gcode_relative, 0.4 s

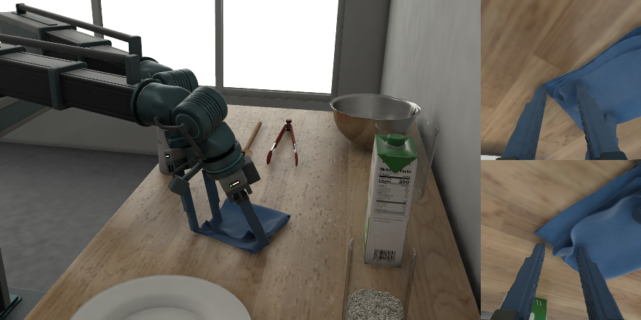R 800 -389 23, 37 18 -91, -40 92 2, 38. L 700 -363 19, 28 -24 -93, 74 67 5, 35. Camera 916 -1172 488, -17 91 -39, 98 19 1

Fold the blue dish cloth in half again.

T1 G91 G1 X-4.3 Y10.4 Z-0.4 A0.1 B0.1 C0.0 S0.0
T2 G91 G1 X10.2 Y6.9 Z1.1 A-0.4 B-0.5 C0.0 S6.3
